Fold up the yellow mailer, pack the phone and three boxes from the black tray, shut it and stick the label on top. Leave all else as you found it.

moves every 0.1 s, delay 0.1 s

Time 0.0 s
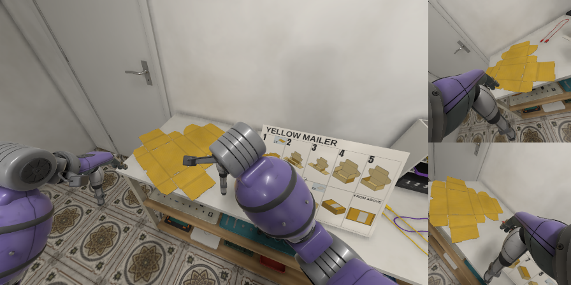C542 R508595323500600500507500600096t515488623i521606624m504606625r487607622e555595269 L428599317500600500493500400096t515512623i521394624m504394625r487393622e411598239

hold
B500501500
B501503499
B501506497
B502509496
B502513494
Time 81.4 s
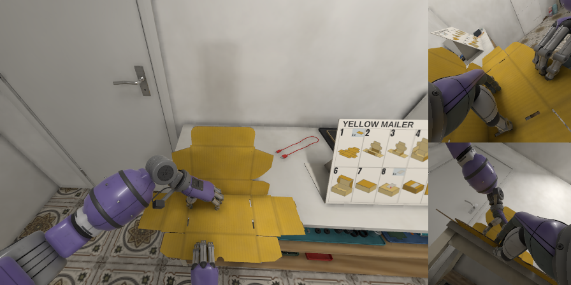C542 R490637287491547588495411546010t515533623i521558625m505558624r488556620e563609213 L491635318501600505400501498076t515499624i521409626m504408625r487407622e416590266

Rt500477500i500518500m500517501r500517502
Rt500485500i500514500m500516500r500519501 L499513499i498494499
Rt500494500
Rt500500501r500509500 Li498493499
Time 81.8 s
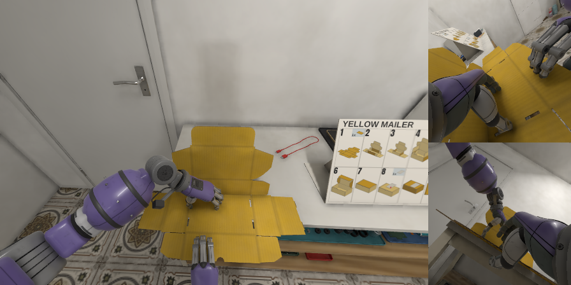C542 R490637287491547588495412546054t515510624i521580625m504579625r488577622e563609213 L491635318501600505400501498075t515499624i521409626m504408625r487407622e416590266

hold
R501500501r500502500 Li500494499
R507499502499501500500 Lt501497501
R515499504 Li501498499
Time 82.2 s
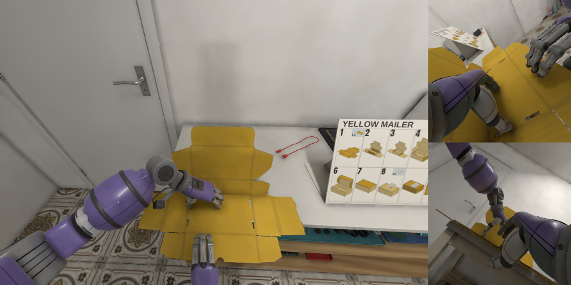C542 R491637287492547588495412547056t515511625i521582625m504582625r488583622e564609213 L491635318500600506400500498078t515500624i520404625m504408625r487407622e416590266

R526498506497502500500 Li501500500
R534497507496502500500 Li501502500
R536495505495502500500 Lt500495501i501503501m499499502
R532491504495502500500e529489496 Li501504501
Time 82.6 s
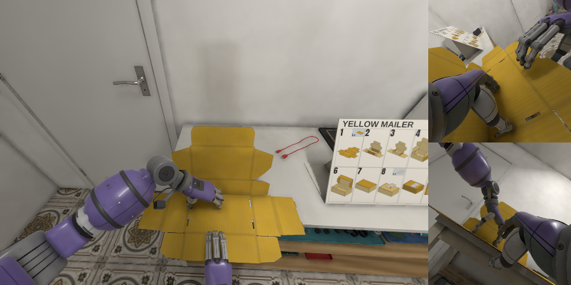C542 R503636289494551586496414551056t515511625i521582625m504582625r488583622e575606210 L492636318500600506400500498080t515500624i520403625m504408624r487407622e416590266

R523482504492502499500e525489495 Li501504501
R512473506488501499500e517491494 Lt500494501i500505501m500500501
R505468512487501499500e510495497 Lt501487501i500508501m500503500
R501469519488500499500t498504499 Lt501478500i500513501m500505500
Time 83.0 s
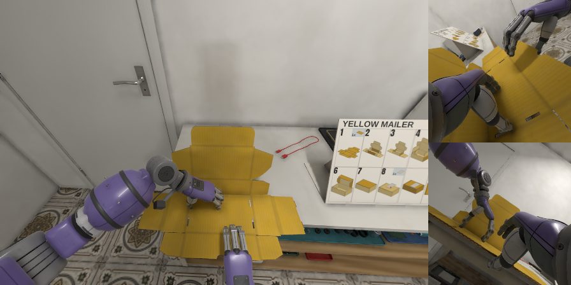C542 R511628290496563578497422563060t516507625i521582625m504582625r488583622e583602209 L492635318500600506400500498078t515500625i521405625m504409625r487407622e416590266

R500474526490500499500 Lt501473499i500516501m500508500r500506500
R500479531492500500500t498509500 Lm500506500r501500500
R500487534492500500500t499512500 Lt501478499i500514500m500502500r500499500
R501497535493499500500t501514500 Lt500485500i500510500m500498500
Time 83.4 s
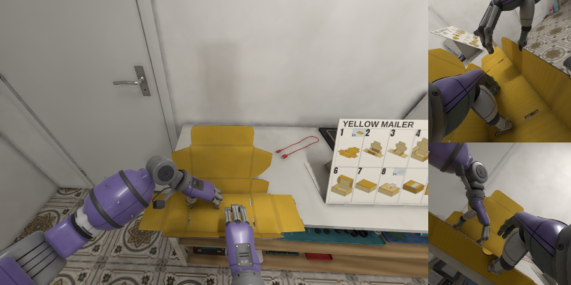C542 R512618301497574568496432574064t513503624i521582625m504582625r488583622e581604216 L491635319500600506400500497069t515495625i520408626m504415625r488409622e416590266

R501506533494500500500t502515500 Lt500490500i500507500m500496500
R501512529494500500500t502515500 Lt500494500i501503500m500496500
R500510518496500500500t503514500 Lt500496500i501501500m500496500
R501504506 Lt500497500i501500500
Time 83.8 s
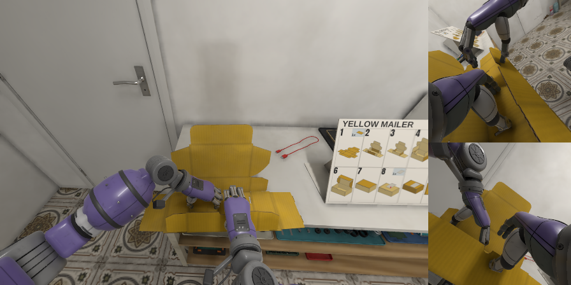C542 R512620313496580560495440580056t514511624i521582625m504582625r488583622e579605225 L491635319500600506400500497070t515496625i520411625m504411625r487408622e416590266

R501496491503501500500t502508500 Lt500498500
R501492478506501500500 Lt500499500i501499500
R501494469507500500500t501502500 Lt500499500m500499500
R503500467507499500500t501500500 Li501498500
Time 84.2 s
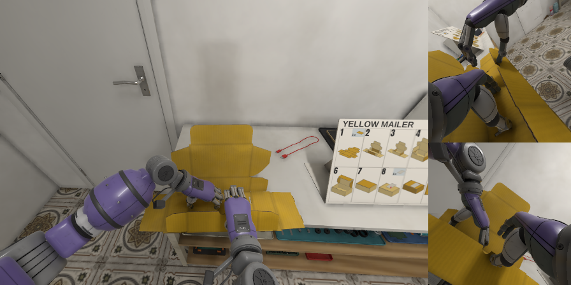C542 R512617307497577564496436576049t515519624i521582625m504582625r488583622e581604218 L491635319500600506400501497071t515497624i520411625m504410625r487408622e416590266

R511508470507497500500t500497500 Lt500500501i501498501
R520513476506496500500t500496500
R528512485503497501500t499495500 Lm500499500
R533508494500498500500t499495500 Li501497500
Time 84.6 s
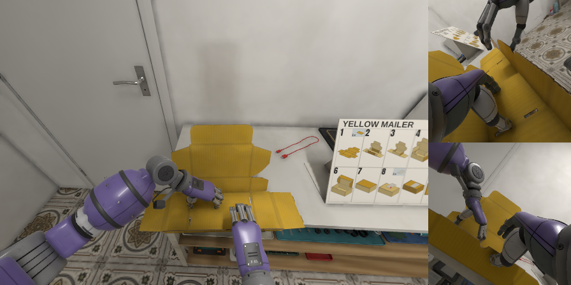C542 R518620295493570571493429570051t516516624i521582625m504582625r488583622e592597209 L491635319501600506400501498071t515497625i520412625m504409625r487408622e416590266

R536506499498499500500t499496500e534474501
R538506501497500500500e532472503 Lt500501500
R540505503496500499500
R538505503496500499500t500499500
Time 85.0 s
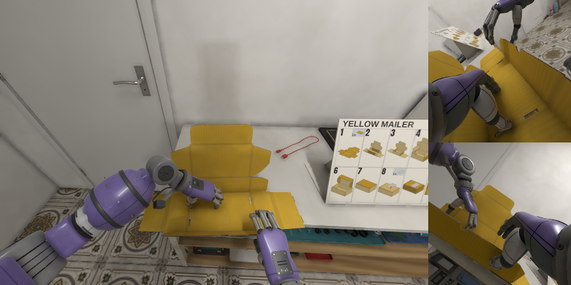C542 R534622294492572569492431572055t515512624i521582625m504582625r488583622e606584210 L491635319500600506400500498072t515497625i520412625m504409625r487408622e416590266

R524503502
R508502501
hold
hold
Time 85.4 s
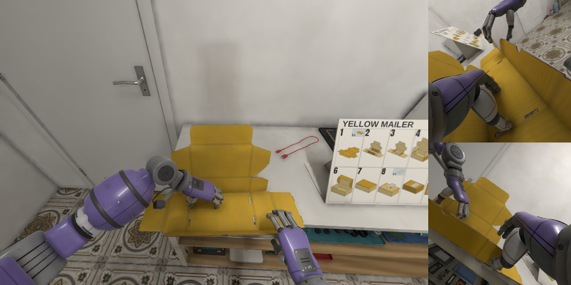C542 R542623295493574567492433574056t515511624i521582625m504582625r488583622e610580210 L492635319500600506400501497072t515497625i520412625m504409625r487408622e416590266

hold
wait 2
R500501502
hold
hold
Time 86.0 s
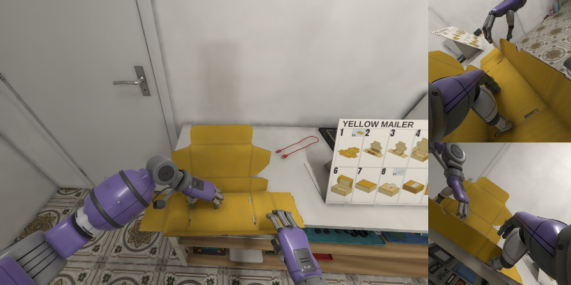C542 R542623295493574567492433574056t515511624i521582625m504582625r488583622e610580210 L492635319500600506400501498072t515497625i520412625m504409625r487408622e416590266

hold
R491497480506499501500t500505500i500495500m500495500r500495500
R480494462513497501500
R466497465514497502500t500505500i500495500r500495500 L497513498
R455503481511499502500t500504500i500495500m499495500r500495500
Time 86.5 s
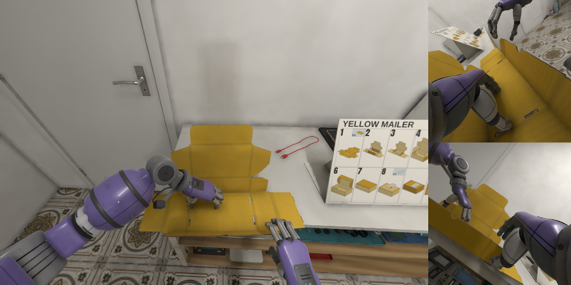C542 R536622285490566575491425565048t515515624i521578625m505578625r488579622e606583203 L491635319500600506400501498072t515497625i520412625m504409625r487408622e416590266

R448507491510501502500t500504500i500495500r500495500e456539493
R447507496509501501500t500504500i500495500m500496500r500495500e454536499
R448509502507500501500t500504500i500495500m500496500r500495500e453532503
R451513506506500501500t500504500i500495500m500496500r500495500e454528507
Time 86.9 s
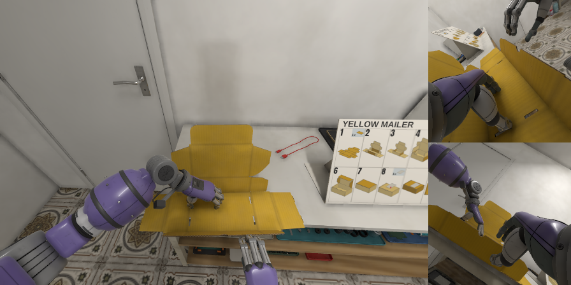C542 R514624281490554584493416553038t515520624i521572625m504573625r488573622e585599201 L491635319500600506400500498072t515497625i520412625m504409625r487408622e416590266

R453515509505500501500t500504500i500495500m500496500r500495500e455524511
R455514511503499500500t500504500i500495500m500496500r500495500e457519512
R463506514t500504500i500495500m500496500r500495500e466513511
R473498517498500500500t500504500i500495500m500496500r500495500e475508508
